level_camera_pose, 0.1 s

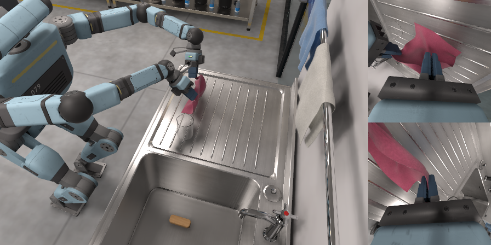R 41 821 848, 67 73 -13, 50 -58 -64, 2. L 44 818 983, -5 84 -54, 36 52 77, 2. Camera 1831, 0 76 65, 100 0 0
R510705462567573487550442436002 L511704496495584446536552577002

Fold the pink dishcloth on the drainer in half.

R515708460567573486550442435000 L516707495496584446535552578000
